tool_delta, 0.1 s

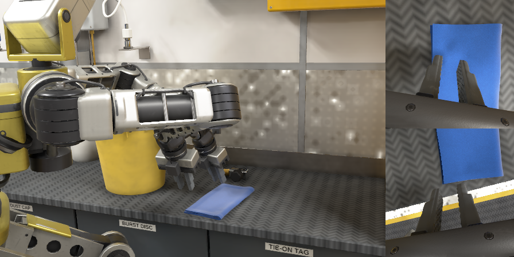R -38 461 1185, 18 91 38, 90 0 -43, 21. L 65 505 1348, 30 91 30, 72 -1 -69, 21. Camera 561, -1 24 97, 100 4 0

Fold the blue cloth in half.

R504500522500500500500 L517491508507500485500
